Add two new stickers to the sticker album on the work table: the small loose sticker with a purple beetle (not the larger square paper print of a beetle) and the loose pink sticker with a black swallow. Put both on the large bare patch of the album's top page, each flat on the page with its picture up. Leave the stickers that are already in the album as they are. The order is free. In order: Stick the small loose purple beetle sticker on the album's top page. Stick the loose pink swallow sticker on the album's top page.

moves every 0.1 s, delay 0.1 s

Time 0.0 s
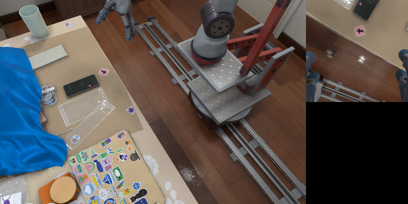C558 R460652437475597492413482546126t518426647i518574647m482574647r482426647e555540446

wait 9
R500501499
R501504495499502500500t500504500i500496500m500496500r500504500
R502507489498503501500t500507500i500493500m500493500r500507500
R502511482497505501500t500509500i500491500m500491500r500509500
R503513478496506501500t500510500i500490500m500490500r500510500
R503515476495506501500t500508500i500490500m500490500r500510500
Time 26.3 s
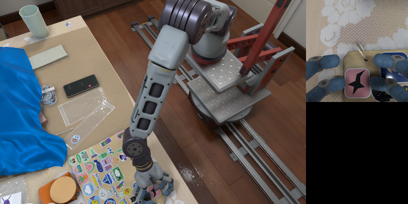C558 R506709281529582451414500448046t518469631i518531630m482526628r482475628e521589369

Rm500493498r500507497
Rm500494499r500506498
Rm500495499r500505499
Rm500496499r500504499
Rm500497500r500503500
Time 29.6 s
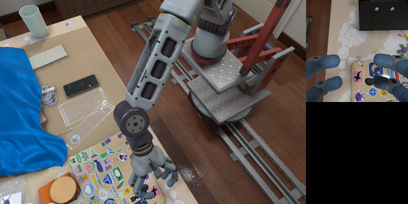C558 R506671281529582451414500448046t518469631i518531630m482531631r482470630e529570382

hold
hold
hold
hold
hold
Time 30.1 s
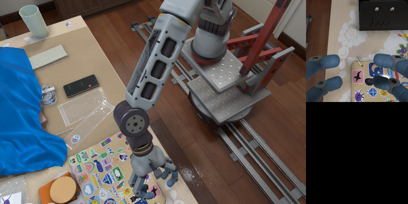C558 R506671281529582451414500448046t518469631i518531630m482531631r482470630e529570382

done
